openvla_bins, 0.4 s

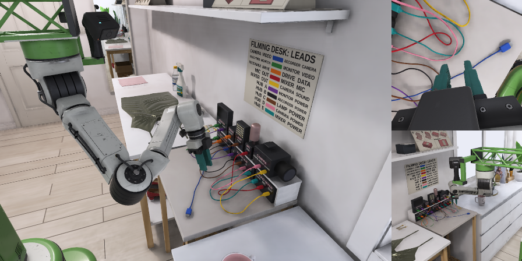R 40 135 914, 27 92 29, -58 39 -71, 27. Base. Camera 1492, -1 -88 -48

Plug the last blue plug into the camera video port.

119 143 111 132 167 153 73 128 128 128
